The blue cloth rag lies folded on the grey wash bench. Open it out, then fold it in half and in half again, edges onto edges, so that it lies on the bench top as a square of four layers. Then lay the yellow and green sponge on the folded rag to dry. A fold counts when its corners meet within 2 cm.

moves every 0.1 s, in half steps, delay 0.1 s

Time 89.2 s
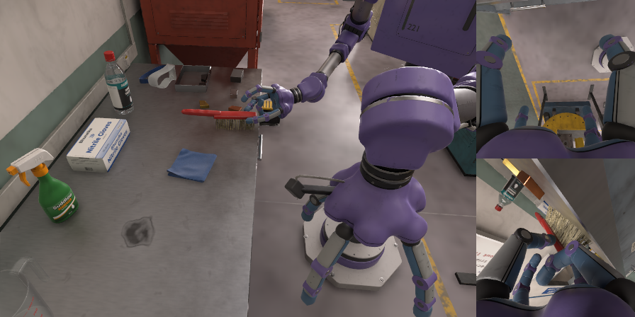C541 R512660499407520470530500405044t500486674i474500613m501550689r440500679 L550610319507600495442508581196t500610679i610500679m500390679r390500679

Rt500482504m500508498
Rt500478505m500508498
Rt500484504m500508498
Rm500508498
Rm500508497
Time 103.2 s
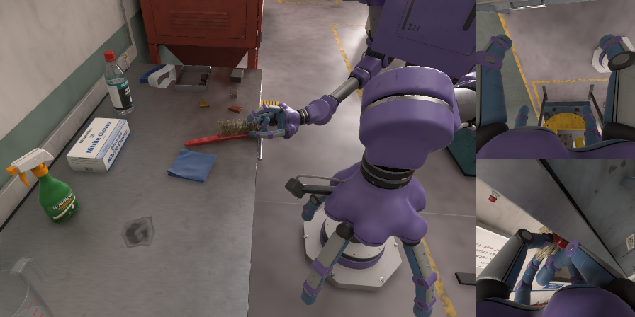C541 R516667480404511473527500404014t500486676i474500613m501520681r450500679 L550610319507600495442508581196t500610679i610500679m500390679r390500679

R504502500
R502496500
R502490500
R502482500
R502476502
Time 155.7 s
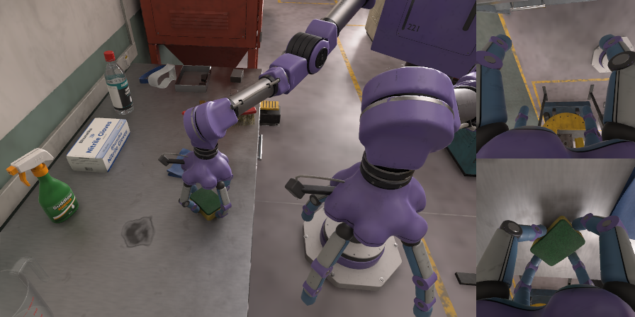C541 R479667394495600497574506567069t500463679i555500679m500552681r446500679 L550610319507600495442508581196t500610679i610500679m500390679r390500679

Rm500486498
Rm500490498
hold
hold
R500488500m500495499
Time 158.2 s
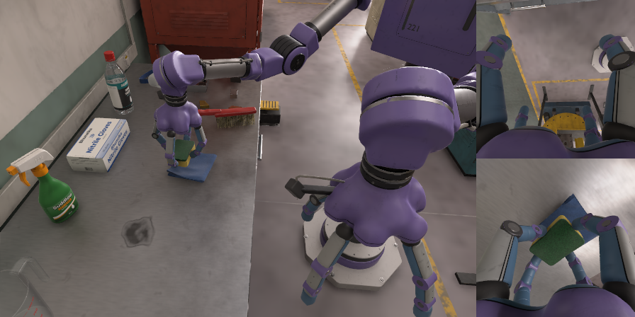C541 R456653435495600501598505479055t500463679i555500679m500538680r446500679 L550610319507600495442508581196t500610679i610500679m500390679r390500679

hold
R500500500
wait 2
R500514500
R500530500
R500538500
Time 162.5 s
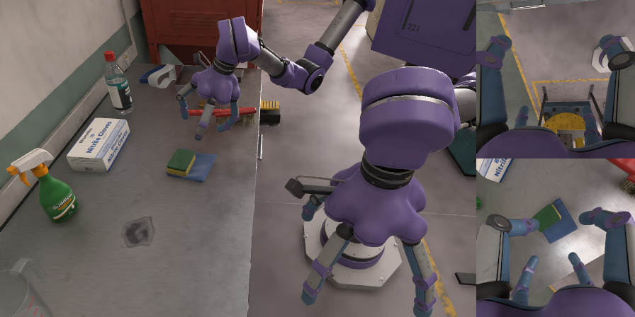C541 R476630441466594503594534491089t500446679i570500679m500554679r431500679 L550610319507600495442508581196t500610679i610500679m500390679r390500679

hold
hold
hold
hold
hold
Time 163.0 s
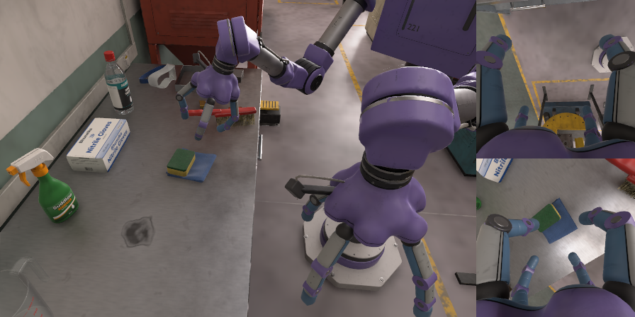C541 R476630441466594503594534491089t500446679i570500679m500554679r431500679 L550610319507600495442508581196t500610679i610500679m500390679r390500679

hold
hold
hold
hold
hold
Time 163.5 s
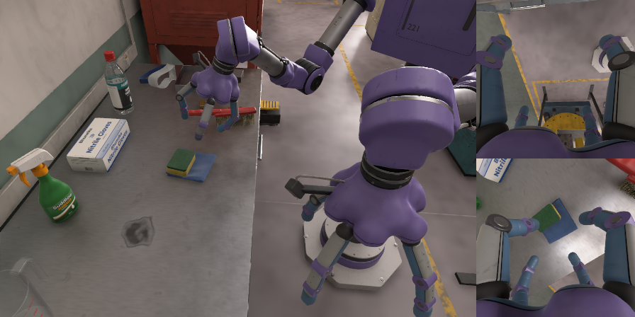C541 R476630441466594503594534491089t500446679i570500679m500554679r431500679 L550610319507600495442508581196t500610679i610500679m500390679r390500679

done
